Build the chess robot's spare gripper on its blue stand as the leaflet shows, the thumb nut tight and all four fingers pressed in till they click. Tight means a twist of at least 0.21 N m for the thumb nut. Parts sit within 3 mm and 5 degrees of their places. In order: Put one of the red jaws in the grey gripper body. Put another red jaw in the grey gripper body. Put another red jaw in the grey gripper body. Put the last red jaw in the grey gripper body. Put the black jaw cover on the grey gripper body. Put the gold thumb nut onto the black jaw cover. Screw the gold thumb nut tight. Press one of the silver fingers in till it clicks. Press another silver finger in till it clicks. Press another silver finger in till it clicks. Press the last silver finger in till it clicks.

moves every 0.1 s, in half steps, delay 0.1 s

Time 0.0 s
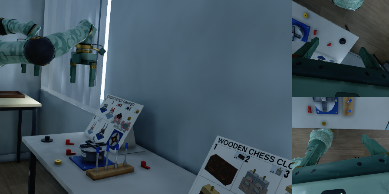C507 R437530553501600500578499438110e416500487 L356532618500600500422499563110e299474660

hold
B500498500
B501494501
R501500498 L501500498 B501489502
B502483502
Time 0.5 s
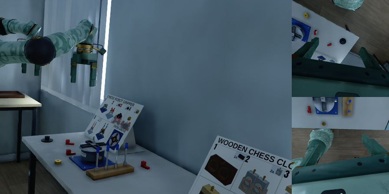C507 R439530552501600500578499438110e418500486 L358532617500600500422500563110e300474659

B503477503
B503471504
B503466505
B504462506
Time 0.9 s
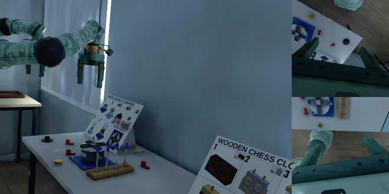C507 R449530547501600500579499439110e429500481 L367532611500600500422500562110e309474653

B505458506
B506454507
B506451507
B506448508
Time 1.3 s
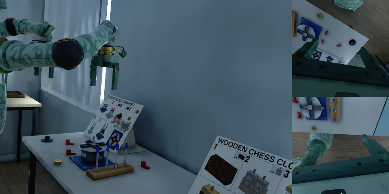C507 R466530540501600500580499440110e447500474 L383532602500600500420500560110e324474643

B506446508
B506445508
B506445508
B506446508
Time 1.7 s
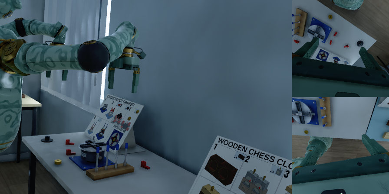C507 R486531532501600500582500442110e469500465 L402532591500600500419499558110e341474631

L497498501 B506446508
B506447507
B506450507
B506453507
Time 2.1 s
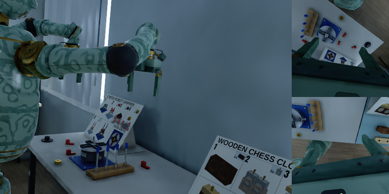C507 R506531524501600500583500444110e490500457 L420532582499600501418499557110e359474620

B505456506
B504460506
B504465505
B504469504
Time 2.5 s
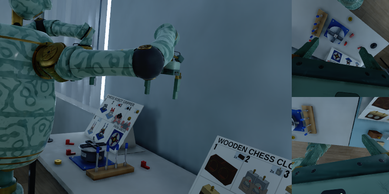C507 R521531518501600500584500446110e506500451 L434532575499600501417499555110e372474612

B503474504
B502480503
B501486502
B501492501
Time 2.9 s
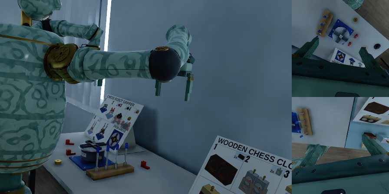C507 R529531515501600500584500446110e515500448 L442532571499600500416499554110e380474608

hold
hold
hold
hold
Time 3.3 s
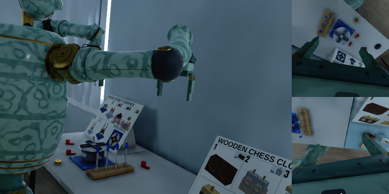C507 R529530516501600500584499446110e515500448 L442532571500600500416499554110e380474607

hold
hold
hold
L486502516500502500460
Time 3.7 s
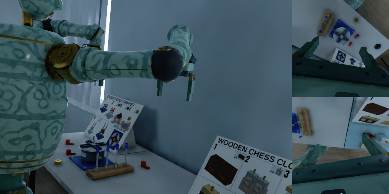C507 R529530515501600500584499446110e515500448 L442532571500600500416499554110e380474608

L474508532500504500460
L461532550500508500460
L453560562500510500470
L451578563500510500500
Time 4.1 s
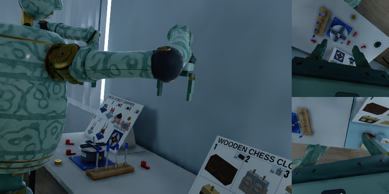C507 R529530515501600500584500446110e515500448 L435539581500600500419500559040e371480615

L453584557500510500500
L457588555500510500500e451578534
L461592550500510500500e453584529
L462596548502510501500
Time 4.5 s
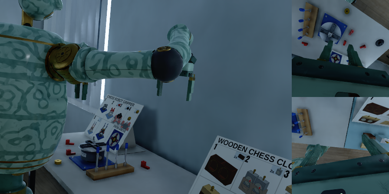C507 R529530515501600500584500446110e515500448 L426558593500600500424500565040e360496623

L464596545502510501500
L466598539500512500500
L470600537500512500500
L472604536503510499500
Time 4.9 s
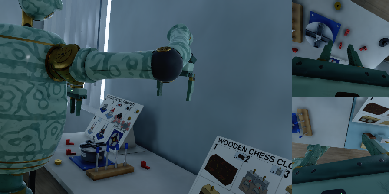C507 R529530515501600500584500446110e515500448 L419579602500600499430500571040e352512625

L476606533503510499500
L479608526501510498500
L482606520500510500500
L487598514500510500500
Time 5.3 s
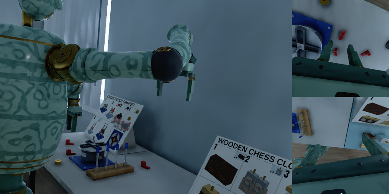C507 R529530515501600500584499446110e515500448 L415602608499600500435500576040e347527623

L493584510501508498500
L497564505501506498500
L499542502
L500522500
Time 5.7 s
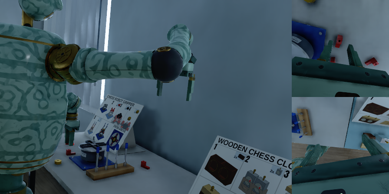C507 R529530515501600500584499446110e515500448 L413616609500600499439500579040e347535620

hold
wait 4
L501498498
hold
hold
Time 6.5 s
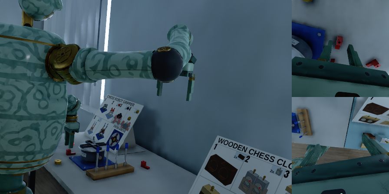C507 R529530515501600500584499446110e515500448 L414617609500600500439500579040e347536620

L500498500
hold
L500502500
L501514498500504500500
L500526496500506500500
L500528496
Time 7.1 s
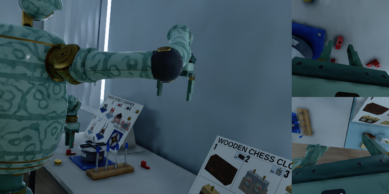C507 R529530515501600500584499446110e515500448 L414619609500600500440500580040e348538619

L501524498501502498500
L500514500
hold
L498500499
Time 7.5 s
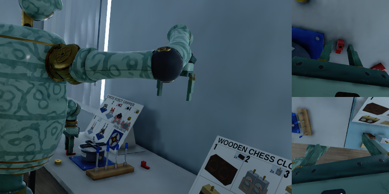C507 R529530515501600500584499446110e515500448 L414624609500600500441500581040e348540618

L498500499500500500460
hold
hold
hold
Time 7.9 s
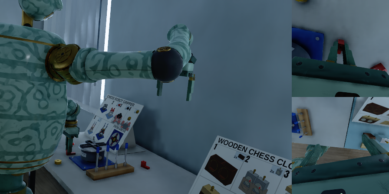C507 R529530515501600500584499446110e515500448 L414624609500600500441500581015e348540618

L500496500
L501474498
L502448492
L502426477
L504418458
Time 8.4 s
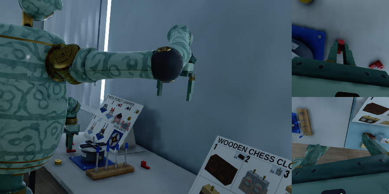C507 R529530516501600500584499446110e515500448 L414616607501600500441500581015e347535621

L514420442
L528430431
L548444430499498502500
L564458435
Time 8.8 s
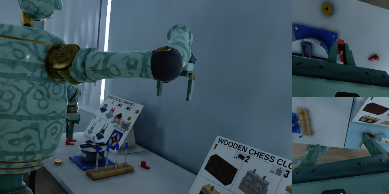C507 R529530515501600500584499446110e515500448 L418600595501600500441500581015e356527622

L579476449
L582492466
L563508483
L536518495
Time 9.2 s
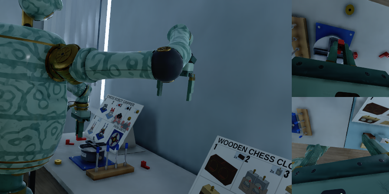C507 R529531515501600500584499446110e515500448 L434596585499600500441500580015e373526617

L513514500
hold
L500500500
hold
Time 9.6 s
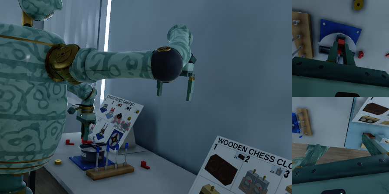C507 R529530515501600500584499446110e515500448 L437599585500600500441500580015e374528616

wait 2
L500502500
L498506499
L498508499
L500508500
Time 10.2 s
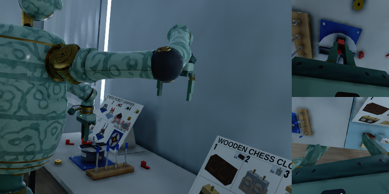C507 R529530515501600500584499446110e515500448 L437600585500600500441500580015e374529616

L502510501
L500510500
L498508499
L498508499
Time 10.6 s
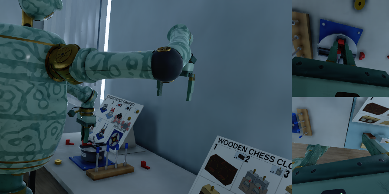C507 R529530515501600500584499446110e515500448 L438602585500600500441500580015e374530616

L500508500
L500506500
L500506500
L498504499
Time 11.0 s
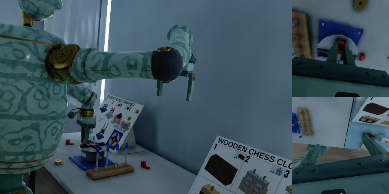C507 R529530515501600500584499446110e515500448 L438603585500600500441500580015e374531615

hold
hold
L500500500500500500500
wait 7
L500500500500500500513
hold
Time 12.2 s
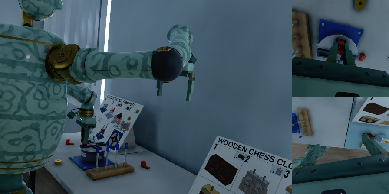C507 R529530515501600500584499446110e515500448 L438603585500600500441500580017e374531615

hold
hold
L498496499
L496478503500504500500
L494454508500508500500
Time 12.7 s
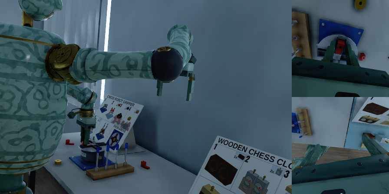C507 R529530515501600500584499446110e515500448 L437603585500600500441500581028e374530616

L483442532500512500500
L466442557499516502512
L454458580499520502500
L449480591500520500500
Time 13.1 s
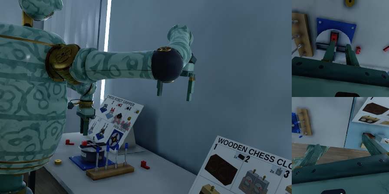C507 R529530515501600500584500446110e515500448 L433591594500600500449500586040e365522621

L447500594500520500500
L446512596502520501500
L447522594502520501500
L447528594502520501500
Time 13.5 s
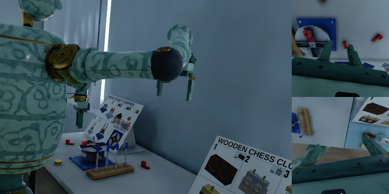C507 R529530515501600500584500446110e515500448 L422592614500600500463500593040e350524624

L447534590502520501500
L449538591500520500500
L451544585500520500500
L452550583502520501500
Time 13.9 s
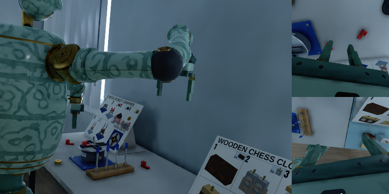C507 R529530515501600500584500446110e515500448 L411599634500600499477501597040e341528623

L455558576502520501500
L461564568502518501500
L474560545502514501500
L488548521503510499500
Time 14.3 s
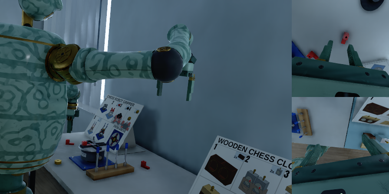C507 R529530515501600500584499446110e515500448 L402612649499600499491501600040e341535621

L497528505
hold
L500500500500500500500
hold
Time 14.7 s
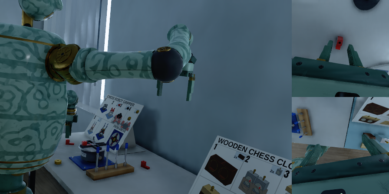C507 R529530515501600500584499446110e515500448 L402617651500600500494500600040e341537620

hold
L501514498
L502528496
L502532496
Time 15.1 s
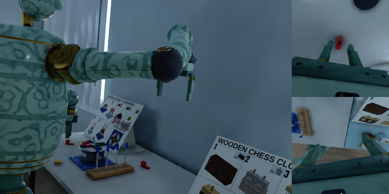C507 R529530515501600500584499446110e515500448 L402619651500600500494500600040e342538619

L501524498
L498514499
hold
hold
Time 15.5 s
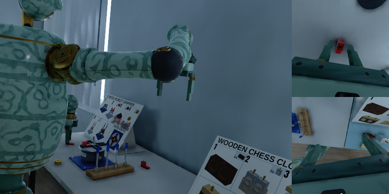C507 R529530515501600500584499446110e515500448 L402624650500600500494500600040e344540619

L500498500500500500460
hold
hold
hold
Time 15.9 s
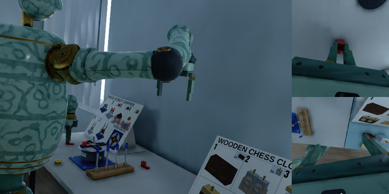C507 R529530515501600500584499446110e515500448 L402624650500600500494500600015e344540619

L501496498500502500500
L504476495500508500500
L510450489500518500500
L523436471500528500500
L538432452500534500500
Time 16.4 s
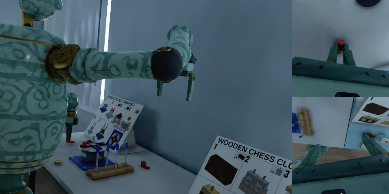C507 R529530516501600500584499446110e515500448 L404617649500600500503500600015e342536620

L548438441500538500500
L553446434498540499500
L556454429498540499500
L558460428499540502500
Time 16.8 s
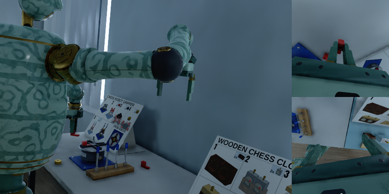C507 R529530515501600500584499446110e515500448 L414604636501600500531500595015e345532622

L559464426499538502500
L560470424500538500500
L560476424498538499500
L561480422498540499500
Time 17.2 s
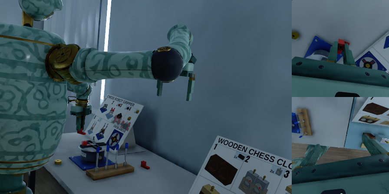C507 R529530515501600500584499446110e515500448 L426598620500600500557500582015e356531621

L560488424500538500500
L556498427500536500500
L541512446500528500500
L523522469499518497500
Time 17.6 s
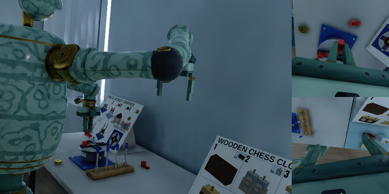C507 R529530515501600500584499446110e515500448 L438596604499600500577500564015e369532617

L509516486499508497500
hold
hold
L500500500
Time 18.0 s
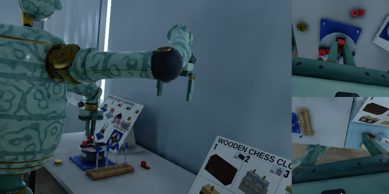C507 R529530516501600500584499446110e515500448 L440599602500600500580500559015e370534616

hold
L500504500500502500500
L498508499
L499510497
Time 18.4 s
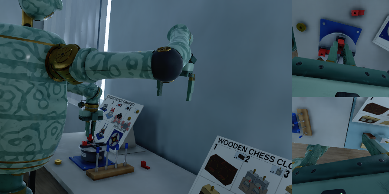C507 R529530515501600500584499446110e515500448 L440600602500600500581500559015e370534616

L501510498
L501508498
L498508499
L498510499
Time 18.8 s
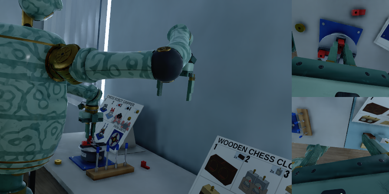C507 R529530515501600500584499446110e515500448 L440602601500600500581500559015e370535615

L500508500
L500506500
L498506499
L498506499
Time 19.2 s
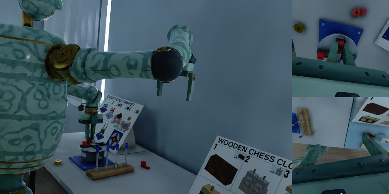C507 R529530515501600500584499446110e515500448 L440604601500600500581500559015e370536615

hold
hold
L500500500
hold
hold
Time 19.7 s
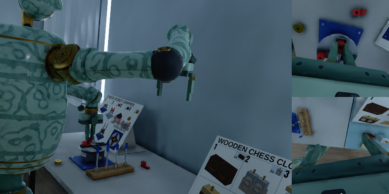C507 R529530515501600500584499446110e515500448 L440604601500600500581500559015e370536615

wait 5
L500500500500500500513
hold
hold
hold
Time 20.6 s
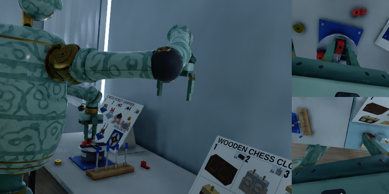C507 R529530515501600500584499446110e515500448 L440604601500600500581500559028e370536615

L498498499
L498488499500504500500
L497474501500512500500
L497468507500522500500
L497468512500530500512
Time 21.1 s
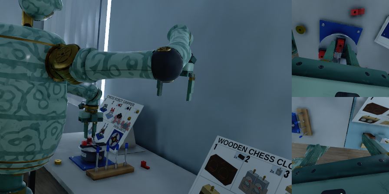C507 R529530515501600500584499446110e515500448 L440600602500600500586500552028e370534616

L495476520500536500500
L492488527500536500500
L489500532500536500500
L489508532500536500500
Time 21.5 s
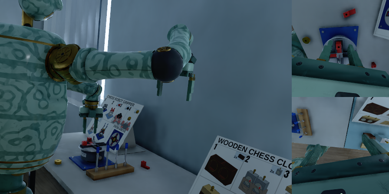C507 R529530515501600500584499446110e515500448 L439596607500600500596500527040e367533617

L490512531502536501500
L490516531502536501500
L491520529500536500500
L492522527500536500500
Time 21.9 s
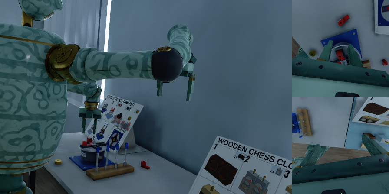C507 R529530515501600500584499446110e515500448 L437600614500600500600500501040e365536617

L493522525500536500500
L493524523500538500500
L494526522501536498500
L493528519501536498500
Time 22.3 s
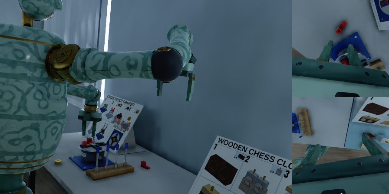C507 R529530515501600500584499446110e515500448 L436605619500600500596500474040e364539616

L491530518500536500500
L494530517500536500500
L496530514501536498500
L498530510501536498500
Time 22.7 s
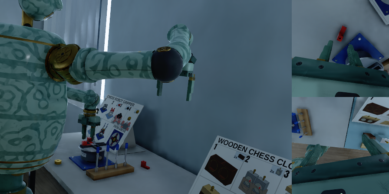C507 R529530515501600500584499446110e515500448 L435612623500600500586500449040e364543614

L497528505500528500500
L498524504500518500500
L499514502501510498500
L498506499
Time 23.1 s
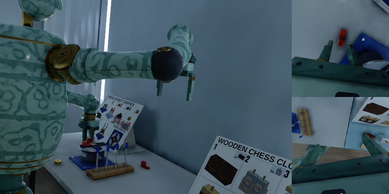C507 R529530515501600500584499446110e515500448 L434617624500600500577500436040e365545613

hold
hold
L500512496500498500500
L502526492500496500500
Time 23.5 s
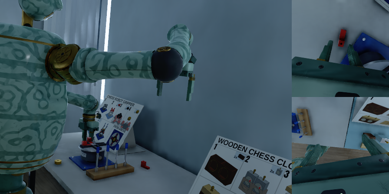C507 R529530515501600500584499446110e515500448 L434618624500600500577500436040e364546612

L502530492
L500526496
L498514499
hold
